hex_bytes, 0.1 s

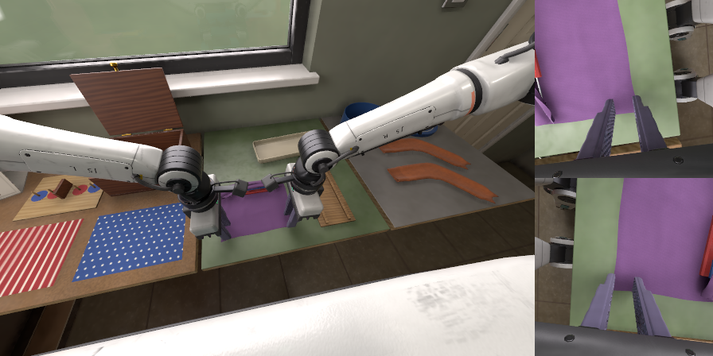R 65 478 227, -9 100 -2, -17 0 99, 27. L -116 476 191, 9 100 1, 17 0 -98, 27. Base. Head -10 52. Camera 502, 0 79 62, 100 0 0

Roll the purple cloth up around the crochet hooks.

7F780E81E800800800C987F97FE82B800800800C96800800800800800
